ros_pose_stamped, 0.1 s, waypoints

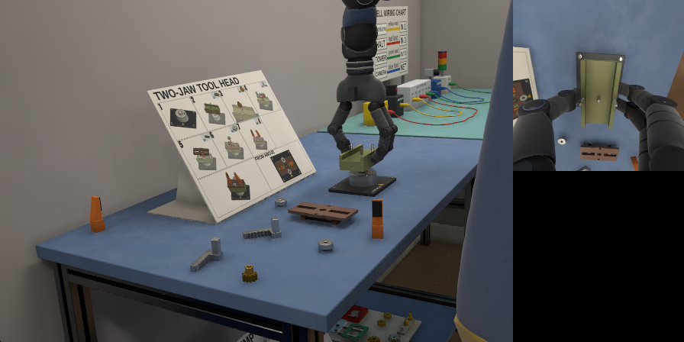R 780 -274 942, 0 0 -100, -91 -42 0, 52, tips 0 -37 176, 15 37 178, -15 37 178. Camera -172 577 1233, 83 -50 -25, -53 -85 -7
pose: {position: {x: 0.7802, y: -0.2744, z: 0.9422}, orientation: {x: 0.843, y: -0.538, z: -0.001, w: 0.001}}
gripper: {position: 0.0518}
thumb: {thumb_x: 0.0000, thumb_y: -0.0371, thumb_z: 0.1761}
index: {index_x: 0.0152, index_y: 0.0372, index_z: 0.1779}
middle: {middle_x: -0.0152, middle_y: 0.0372, middle_z: 0.1779}

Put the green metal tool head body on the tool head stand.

pose: {position: {x: 0.7807, y: -0.2751, z: 0.9392}, orientation: {x: 0.843, y: -0.538, z: 0.001, w: 0.001}}
gripper: {position: 0.0369}
thumb: {thumb_x: 0.0000, thumb_y: -0.0127, thumb_z: 0.1683}
index: {index_x: 0.0152, index_y: 0.0174, index_z: 0.1730}
middle: {middle_x: -0.0152, middle_y: 0.0174, middle_z: 0.1730}
